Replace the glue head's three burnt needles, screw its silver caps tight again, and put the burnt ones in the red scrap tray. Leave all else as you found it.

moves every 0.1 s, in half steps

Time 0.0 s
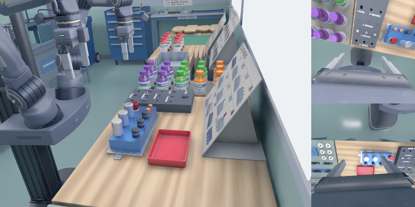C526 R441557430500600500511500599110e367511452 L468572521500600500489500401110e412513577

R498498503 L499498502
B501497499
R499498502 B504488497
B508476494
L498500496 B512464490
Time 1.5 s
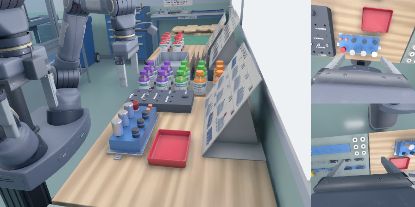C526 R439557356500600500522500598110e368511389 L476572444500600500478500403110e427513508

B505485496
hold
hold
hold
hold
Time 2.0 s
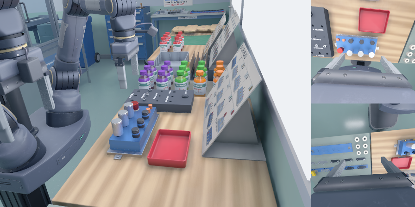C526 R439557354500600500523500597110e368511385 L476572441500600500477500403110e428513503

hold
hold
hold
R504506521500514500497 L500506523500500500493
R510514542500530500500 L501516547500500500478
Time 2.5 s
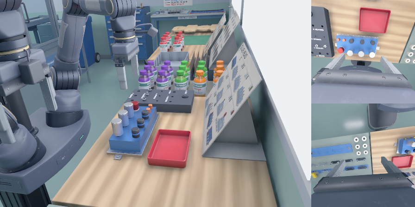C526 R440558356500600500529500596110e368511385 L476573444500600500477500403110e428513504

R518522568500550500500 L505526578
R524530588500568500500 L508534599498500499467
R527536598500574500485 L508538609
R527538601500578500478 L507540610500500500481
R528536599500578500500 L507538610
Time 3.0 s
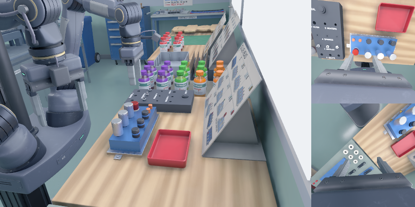C526 R446567379500600500579500561085e368511385 L478583469500600500477500403058e422510520

R528536599500580500492 L507538610500500500485
R527536598501578498500 L507538607
R527538598501578498493 L508538606500498500488
R528538599501578498500 L507536597
R530538600500580500493 L506530586502500501496
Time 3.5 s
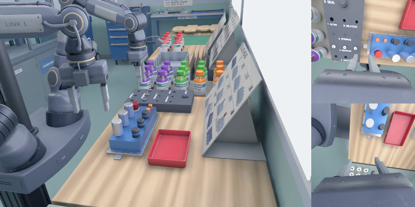C526 R454577405500600500600500495064e378512384 L481593496500600499478499403028e416510532

R527536598500580500500 L503520561
R527538598501580498493 L502514540
R526542590500576497500 L499506520
R522544579500572500497
R513540554500556500500
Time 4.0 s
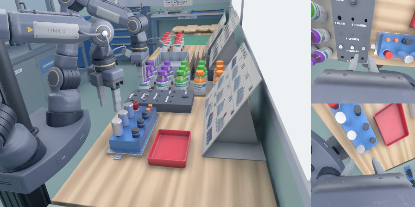C526 R461588428499600500575500434053e395513388 L481596504500600500477500403028e414510534

R506534528501536498500
R502534517501526498500e512498517
R502534514501524498500e502488542
R501532511500520500500e495484555
R499524504500516500500e493486551
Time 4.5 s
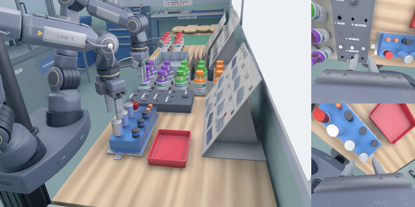C526 R462597432499600500558500419053e398512396 L481596504500600500477500403028e414510534

R498514499501510498500e496492528
hold
R498500499
hold
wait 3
R496498499 L496498499
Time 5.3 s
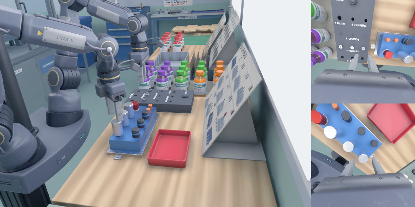C526 R462599432500600500556500417053e397511400 L481595504500600500477500403028e414510534

hold
hold
hold
R498522499500510500495e504496531
R500542500500520500493e505494558
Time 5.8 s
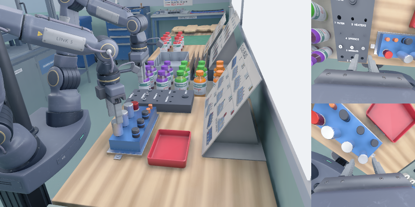C526 R462602431500600500552500414053e397510402 L481595503500600500477500403028e414510534

R499546502498522499500e507496562
R498536499498518499500e507498546
R498520499500512500500e506500528
hold
hold
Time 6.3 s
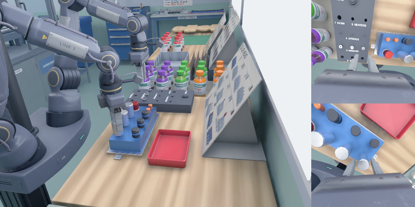C526 R462608432500600500542500409046e398510412 L481595504500600500477500403028e414510534

R497498500500498500460
R497500500500498500460
R498500499500500500460
hold
R497498500500500500466
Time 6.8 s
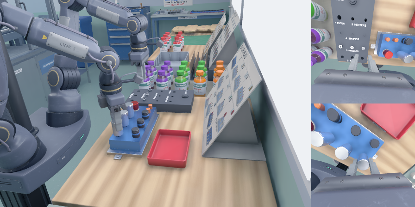C526 R462608432500600500542500409033e398510412 L481595503500600500477500403028e414510534

hold
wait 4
R497498500501462498500e498498506
R497498500501422498500
R497498500500396500500
R497498500500388500500
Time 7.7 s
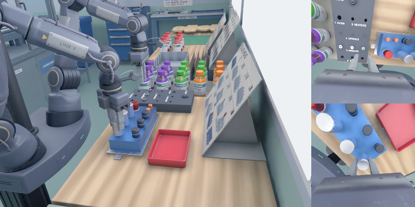C526 R462608432500600500577500436033e398510411 L481595503500600500477500403028e414510534

R497498500500382500500
R497498500500384500500
R497498500502386501500
R497498500502384501500
R497498500502382501500
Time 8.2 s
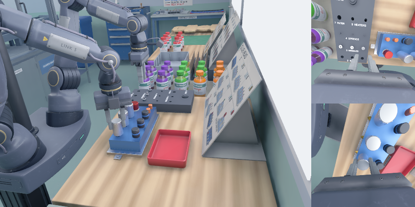C526 R462608432500600499594500535033e400511404 L481595503500600500477500403028e414510534

R497498500502384501500
R497498500502384501500
R497498500502384501500
R497498500502384501500
R497498500500386503500
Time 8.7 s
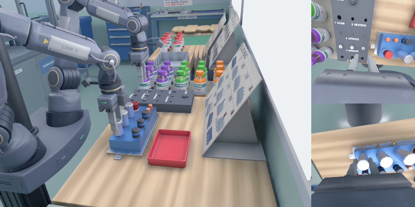C526 R462608432501600500517500599033e401513398 L481595503500600500477500403028e414510534

R497498500499384502500
R497498500499386502500
R497498500499386502500
R497498500499384502500
R497498500499384502500
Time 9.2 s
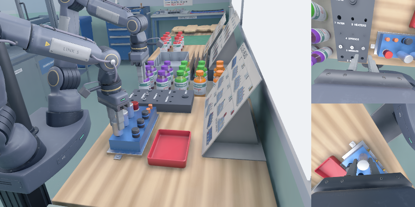C526 R462608432501600500424500565033e403515393 L481595503500600500477500403028e414510534

R497498500499382502500
R497498500499384502500
R497498500499386502500
R497498500500386500500
R497498500500384500500
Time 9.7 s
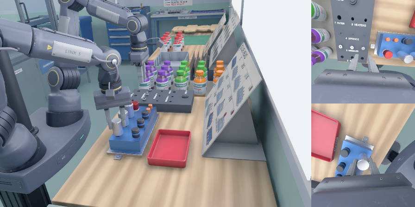C526 R462608432500600500406500466033e405518387 L481595503500600500477500403028e414510534

R497498500500384500500
R497498500500386500500
R497498500500386500500
R497498500500386500500
R497498500500386500500e519528467
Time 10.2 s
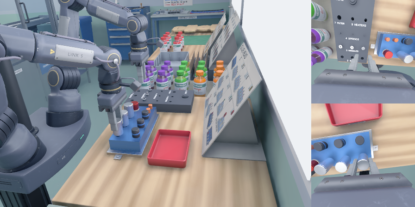C526 R462608432500600500482500402033e408522382 L481595503500600500477500403028e414510534

R497498500500388500500
R497498500500406500500
R497498500500430500510
R497498500500462500500
hold
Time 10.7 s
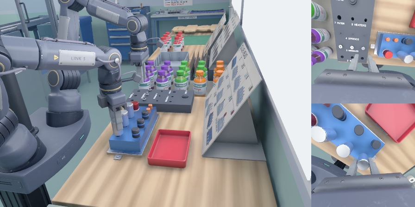C526 R462608432500600500552500415033e411527376 L481595503500600500477500403028e414510534

hold
hold
hold
R500500500500506500500
R500500500500538500500
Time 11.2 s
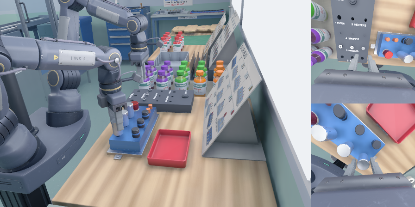C526 R462608432500600500551500414043e412526376 L481595503500600500477500403028e414510534

R497498500500576500500
R497498500498600499500
R497498500498610499500
R498498499500612500500
R498498499501618498500
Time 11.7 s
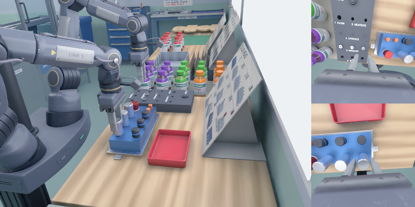C526 R462608432500600500469500405043e408522382 L481595503500600500477500403028e414510534

R498500499500618500500
R497498500500614500500
R500498500498614499500
R497498500498614499500
R497498500500616500500
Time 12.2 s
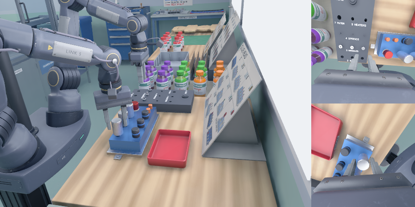C526 R462608432500600500402500480043e405518388 L481595503500600500477500403028e414510534

R498498499500614500500
R498500499500616500500
R497500500500614500500
R497500500500614500500
R497498500500616500500
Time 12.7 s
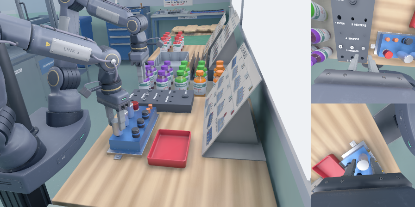C526 R462608432500600500433500575043e403515393 L481595503500600500477500403028e414510534

R498498499500614500500
R500498500500614500500
R500498500500614500500
R497498500498616499500
R496500499498616499500
